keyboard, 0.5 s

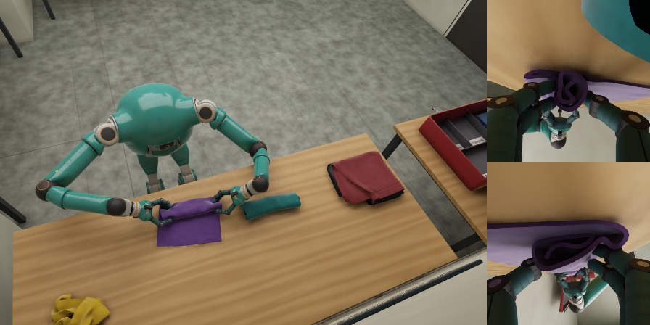R -229 1301 569, 77 62 18, -19 -5 98, 47, tips 0 -32 146, 12 33 147, -12 31 147. L -12 1299 614, -77 61 -18, 26 5 -96, 28, tips 0 23 145, 12 -24 146, -12 -22 146. Base. Camera 2130, 7 83 55, 100 -8 0

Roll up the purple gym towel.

R> a1 f1 w1 k1 q1 x42 thumb 0 22 -7 index 0 -18 -5 middle 0 -19 -5 L> d1 f1 k1 e1 x28 thumb 0 -16 -5 index 0 15 -4 middle 0 14 -4
